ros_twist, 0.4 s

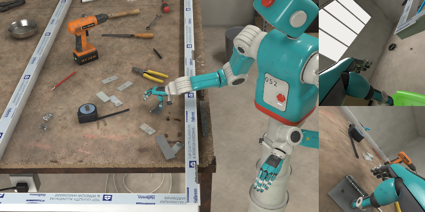R 223 -447 904, 21 -31 -93, 36 -86 37, 60, tips 10 -4 82, 13 66 83, 2 66 83, -8 66 80, -18 64 70. L 303 131 962, 34 1 -94, -92 -17 -34, 63, tips 10 8 81, 14 -69 82, 3 -70 83, -8 -70 80, -19 -69 68. Camera 1088 584 1970, -51 -59 -63, -73 68 -4

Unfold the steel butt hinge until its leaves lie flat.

right_twist: {linear: {x: 0.002, y: -0.002, z: -0.018}, angular: {x: 0.28, y: 0.12, z: 0.00}}
right_gripper: {position: 0.060}
right_thumb: {thumb_x: 0.000, thumb_y: 0.000, thumb_z: 0.000}
right_index: {index_x: 0.000, index_y: 0.000, index_z: 0.000}
right_middle: {middle_x: 0.000, middle_y: 0.000, middle_z: 0.000}
right_ring: {ring_x: 0.000, ring_y: 0.000, ring_z: 0.000}
right_little: {little_x: 0.000, little_y: 0.000, little_z: 0.000}
left_twist: {linear: {x: -0.001, y: 0.005, z: 0.000}, angular: {x: 0.00, y: 0.00, z: 0.00}}
left_gripper: {position: 0.063}
left_thumb: {thumb_x: 0.000, thumb_y: 0.000, thumb_z: 0.000}
left_index: {index_x: 0.000, index_y: 0.000, index_z: 0.000}
left_middle: {middle_x: 0.000, middle_y: 0.000, middle_z: 0.000}
left_ring: {ring_x: 0.000, ring_y: 0.000, ring_z: 0.000}
left_little: {little_x: 0.000, little_y: 0.000, little_z: 0.000}
